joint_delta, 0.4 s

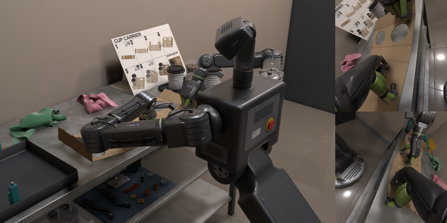R joints 90 66 -90 115 111 -64 -43, 384 -204 40, 0 -7 -100, 6 100 -7, 13, tips 16 24 108, 18 60 106, 6 44 70, -10 40 62, -21 39 56. L joints 77 36 -85 118 57 -62 37, 425 12 -1, 1 1 -100, -66 75 0, 30, tips 15 -15 107, 16 -78 107, 6 -44 74, -10 -41 66, -21 -39 60. Torso joints 306. Base. Camera -651 1087 842, 61 -66 -44, -74 -68 0

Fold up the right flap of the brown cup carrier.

R568393427510378408655514t499491499i498518502m500500504r500500501l500500501 L493500495499493505503503t502502500i499498502m500500500r500500500l500500500 T498 B500500501
